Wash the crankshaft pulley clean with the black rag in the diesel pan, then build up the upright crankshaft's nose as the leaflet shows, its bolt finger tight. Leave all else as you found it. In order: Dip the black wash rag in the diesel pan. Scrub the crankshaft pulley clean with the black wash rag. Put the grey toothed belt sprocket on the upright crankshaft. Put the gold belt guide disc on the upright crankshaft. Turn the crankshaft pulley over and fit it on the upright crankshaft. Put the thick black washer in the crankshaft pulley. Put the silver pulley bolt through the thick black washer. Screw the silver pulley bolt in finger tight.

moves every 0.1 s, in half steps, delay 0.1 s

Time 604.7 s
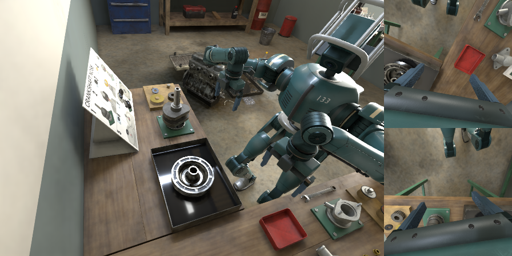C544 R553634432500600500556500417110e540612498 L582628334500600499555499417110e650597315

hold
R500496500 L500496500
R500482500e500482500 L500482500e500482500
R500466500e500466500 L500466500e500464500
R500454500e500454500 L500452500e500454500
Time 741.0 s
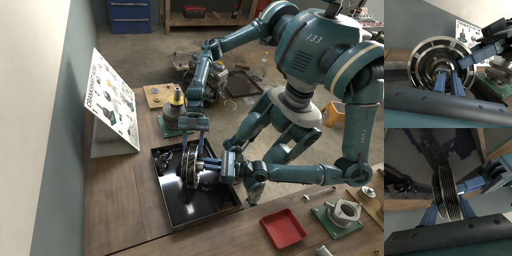C544 R517644366501566425597482485047e535597479 L522649360402508516516499599013e650629345

R498502500500500500490
hold
hold
hold
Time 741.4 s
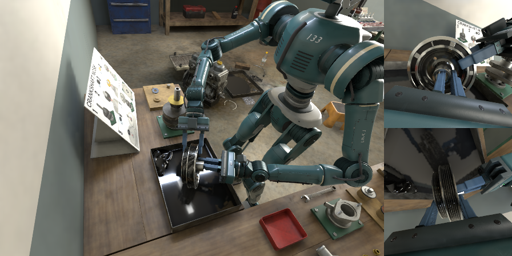C544 R517644366501566425597481485047e535597480 L522649360402508516516499599013e650629345

hold
R499504498
hold
hold
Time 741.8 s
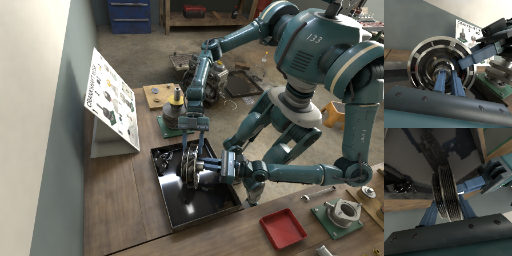C544 R517644366501566425597481485047e535597479 L522649360402508516516499599013e650629346

L500514494496498493514
L499514496496500491503
R499504498 L499506498498500491500
L500504500498500491500
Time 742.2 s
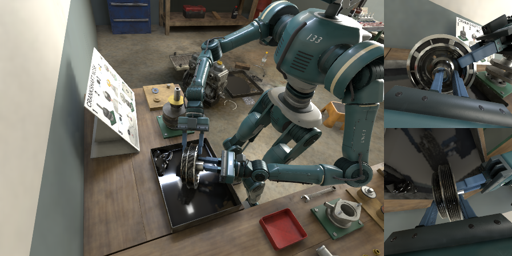C544 R517644366501566425597481484047e535597479 L522650359402511516516500599016e650628344

L500502502500500492500
L499500504500500494500
L499496504500500494500
L499496504500502494500e500500500
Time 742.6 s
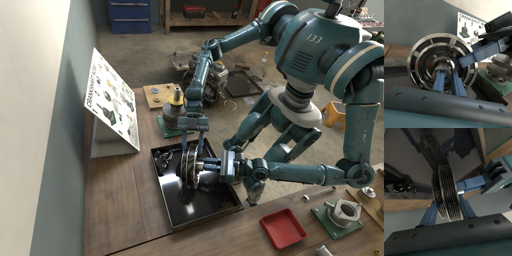C544 R517644366501566425597481485047e535597479 L522651360403517515516500599016e649628344

L500498502
L503498503
L513496499
L526492496
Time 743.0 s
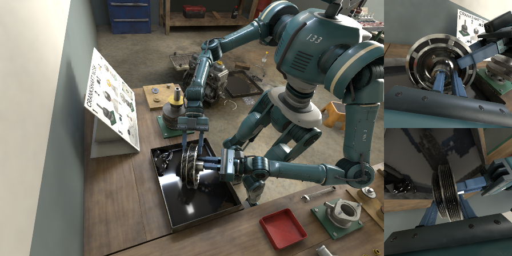C544 R517644366501566425597481485047e535597479 L523650360403519516516500599016e650628344

L541490494
L548490489502500499540
L544488472513498489540
L532490452525496473540
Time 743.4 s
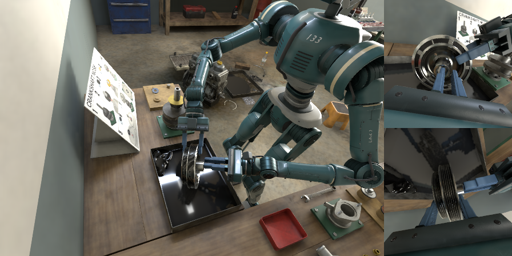C544 R517644366502566425597481485047e535597479 L531648358404521516516497599022e659623341

R504504499502500509500 L522488437534496463539e498418423
R513502497502500515500 L513486431540496456500e479386402
R515502498503500519500 L511486431540494454500e465372407
R515504498503498519500 L513486433537494458500e471390435
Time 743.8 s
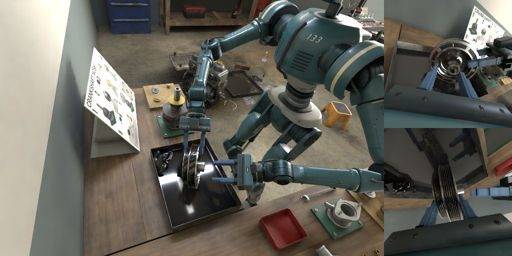C544 R519644365497566425598487484047e534596480 L535646345412542522508468595058e656602323

R515504499503498519500 L515486438534494461500e483432467
R516504500505500520500e499492498 L513486448534494461500e487468486
R521504497506500524500e500494494 L510486453542494455500
R526502496505500528500 L506486458553494445500
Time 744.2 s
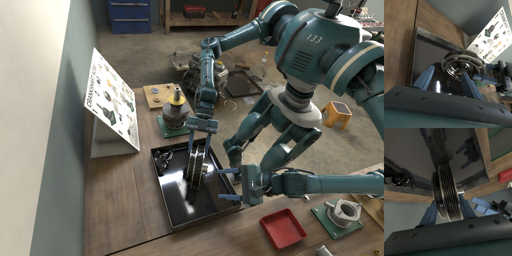C544 R523644365487567427599502485047e534595479 L539643332426559531490445583065e652592318

R530502495507500531500 L501490478556492440500
R530504495506500532500 L499494496557492438500
R528506495507498531500 L496496509557494438500
R528508495507498531500 L492494515557494436500
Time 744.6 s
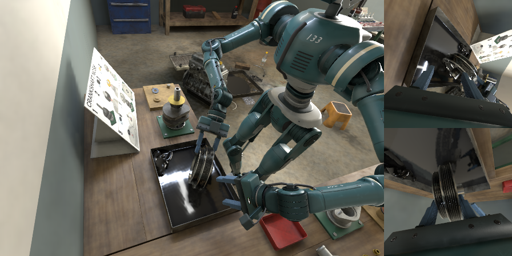C544 R529643364471564429596525484047e536598477 L539641328452568555457427553065e636596319

R526508494507500531500 L489494518555494437500
R526508496505500530500 L490492516552492441500
R521508497504500526500 L493492513543494451500
R515508498503500519500 L493494511531496465500
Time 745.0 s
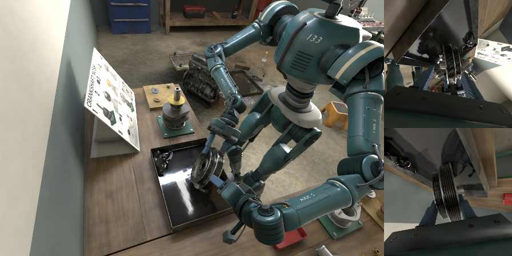C544 R536644363457559431587547487047e540602472 L537639332476556579424438521065e614597324

R509504498503502511500 L494498507517498480500
R500502500
hold
hold
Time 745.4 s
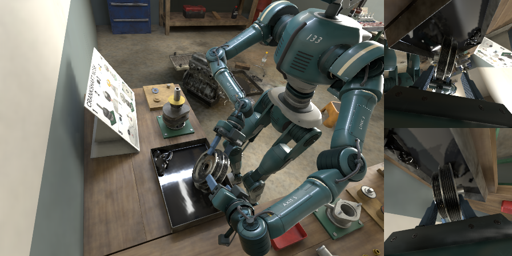C544 R538645362453557432583554488047e541602471 L536639333482549585417446513065e608597327

R496500501499502498500
hold
L500502498
hold
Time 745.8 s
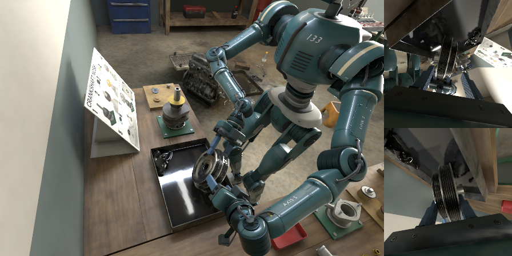C544 R538645362453557432583554488047e541603471 L537639333482549585417446514065e609597327

hold
hold
L498506508
L499512520
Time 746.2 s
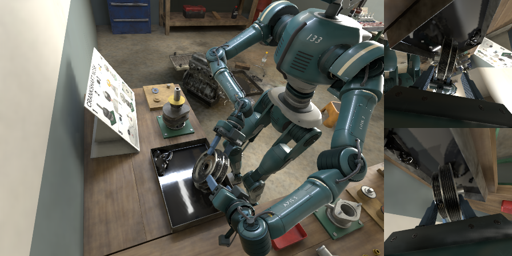C544 R538645362453557432583554488047e541603471 L537639333482549585417446514065e609597327

L499518531
L495522536
L494524540501498502500
L494524540
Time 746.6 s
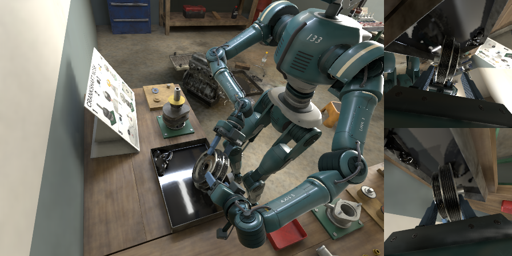C544 R538645362453557432583554488047e541603471 L536643340482549585417446514065e612601327

L496520532
L498516526500500500460
L501510515500500500460
L499502504500498500460
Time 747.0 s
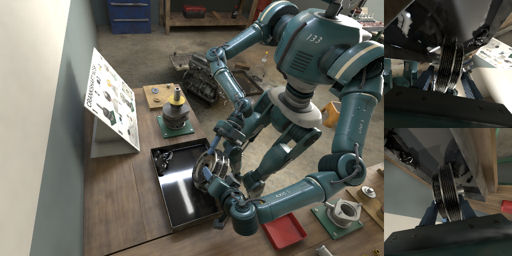C544 R538645362453557432583554488047e541603471 L535647347481549585417445513059e614604328

L500500498500498500460
L500500500500500500460
L500500500500500500490
L500500500500500500490
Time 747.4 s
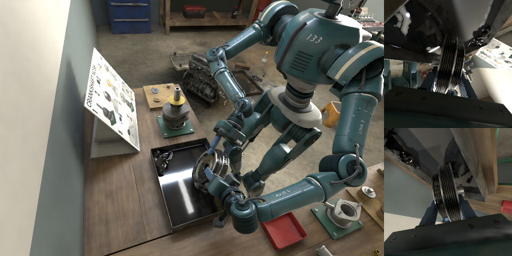C544 R538645362453557432583554488047e541603471 L535647347480549585417445512047e614604328

L500500500500500500490
hold
hold
hold
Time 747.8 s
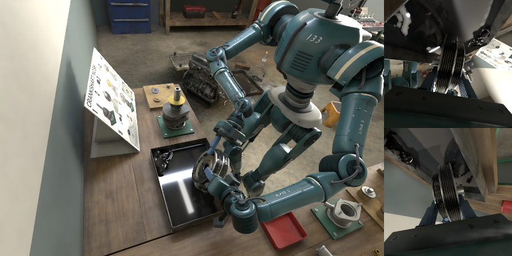C544 R538645362453557432583554488047e541603471 L535647347480549585417445512047e614604328

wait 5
R504504499500502508500 L507502498501500511500
R515510498501502519500e511504482 L517506498503500521500
R524512496504502526500e519508472 L524510496505500528500
R528512495505502530500e524512469 L526510494504500532500
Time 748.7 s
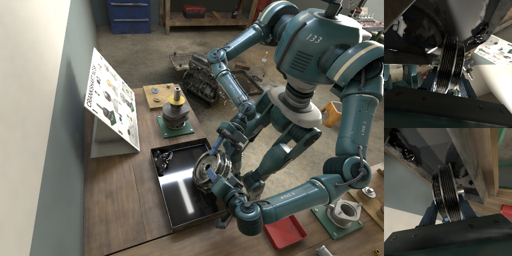C544 R541647362445551433575566489047e543604467 L538649346474544586426434511047e620606327

R528508495504502532500 L526508494504500532500
R528502495504500532500 L526502496506500534500
R526492494504500534500 L523494498506500534500
R525482498503500536500 L522484501505500538500
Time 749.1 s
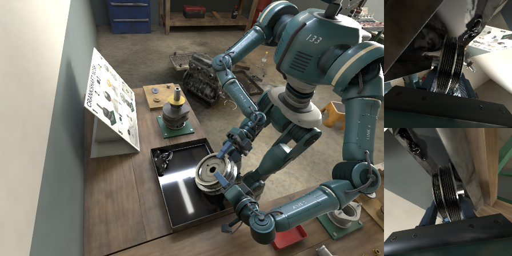C544 R547649361434539436557582491047e549607461 L543651345464534587444418509047e630610327

R524472504505500538500 L519478505506500541500
R519468507505498538500 L516476510507500539500
R511466513503498538500 L509472515505500538500
R505464520501496537500 L503468521504498540500
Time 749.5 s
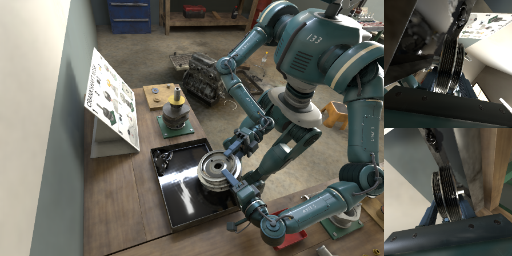C544 R550645363426523437533594496047e552606457 L546647347457519588468405504047e636613328

R497458528501496537500e488500514 L495462528504498540500
R489450534501494537500e478494523 L490454533505496538500
R485438537500494533500e465474526 L485442537504494534500
R480422540499492529500e453456532 L482426541503492530500
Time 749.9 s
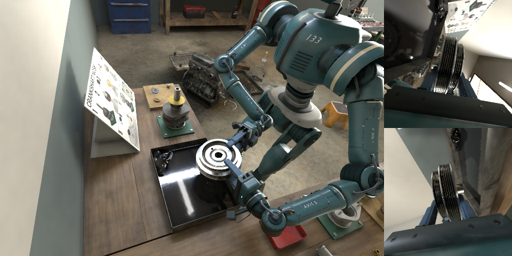C544 R548636369425507434510600500047e547604461 L544638354451505587492400501047e641616331

R476410539499492520500e448446536 L479418542501492521500
R472408538497492514500e448440543 L479414542501492515500
R470406540497492512500e451436548 L479412544499492512500
R467406543498492510500e455434557 L475414550499492512500
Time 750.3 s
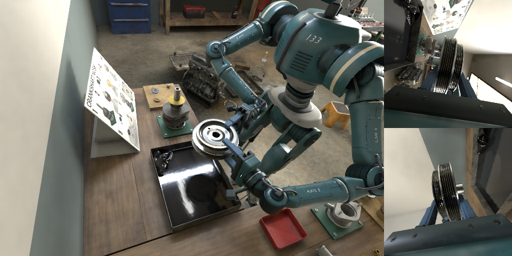C544 R542619378429500430500600501047e536591471 L538620362445499584501400500047e644614329

R457422555498492508500e457434574 L467430560500494510500
R446436569496492507500e460434593 L457446572498492508500
R439452578495492505500e470440606 L452460579499492506500
R439456582495492503500e481446617 L449460580499492506500
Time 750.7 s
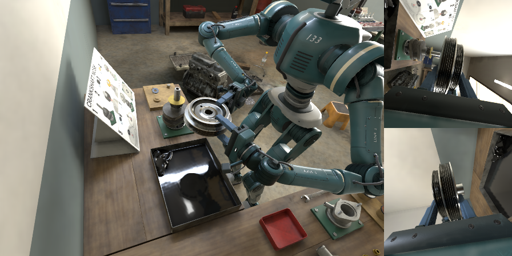C544 R532607392434499425498600501047e527578490 L529608376440498580504400500047e639615330

R439458582497492503500e492444622 L451462581499492504500
R439458578497492503500e504444616 L454460579499490504500
R444460575497492503500e514454609 L459462574499492506500
R451466566497494503500e521466596 L467466568500494506500e469502507
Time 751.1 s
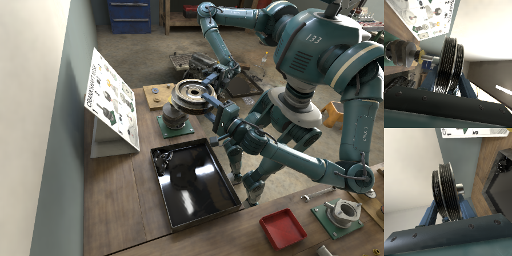C544 R520600408440499420498600500047e528567515 L518601392434498575503400501047e627614330

R464474547 L477474550500496506500e463496509
R476480529497500503500 L486482532500498506500e474498506
R489486512 L494488515e486502505
Le496506507
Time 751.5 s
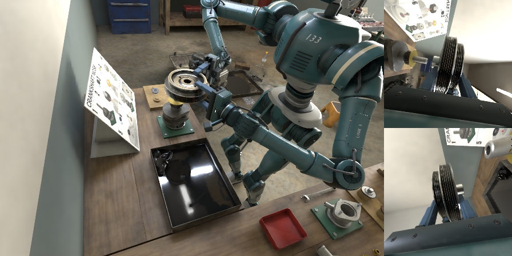C544 R515598416442499418498600500047e531563525 L514599399432498573504400500047e621612331

hold
hold
hold
B500496500
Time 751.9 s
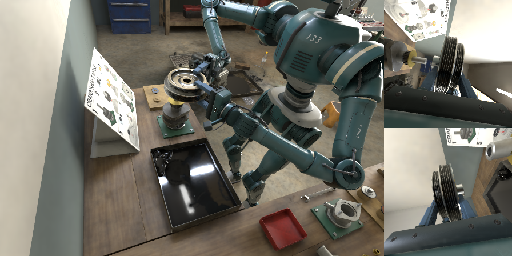C544 R514598416442499419498600500047e531563525 L514598399432498573504400500047e621612331

B500489501
B501481501
B501474502
B501470502
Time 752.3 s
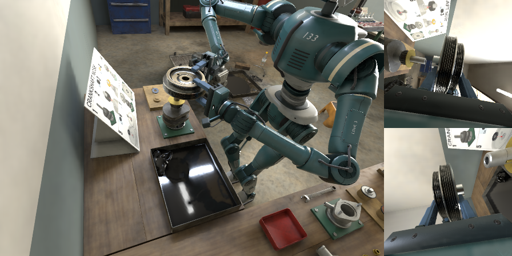C544 R512598422442499418498600500047e528563532 L512598406432498573504400500047e619612338

R501492502497500503500 B501468502
B501469501
L503494503499500504500 B500471502
B500476502
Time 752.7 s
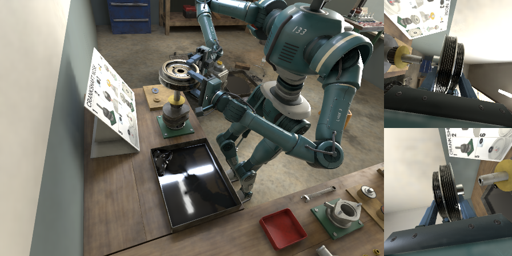C544 R507598434443498418498600500047e523563544 L507599418432498573503400501047e614612350

B500482501
B501490500
L504494499
hold
